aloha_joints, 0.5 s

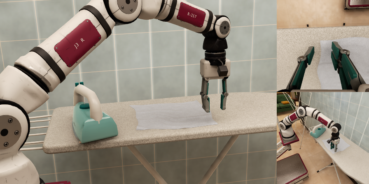R joints 56 51 -10 60 8 69 -62, 631 -582 945, 0 0 -100, 4 100 0, 43. Torso joints 364. Camera -384 -213 1302, 95 -12 -28, -14 -99 -5
[0.973, 0.894, -0.167, 1.042, 0.140, 1.211, -1.087, 0.36, 0.364]

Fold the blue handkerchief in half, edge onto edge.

[0.971, 0.937, -0.158, 1.080, 0.142, 1.132, -1.094, 0.23, 0.364]
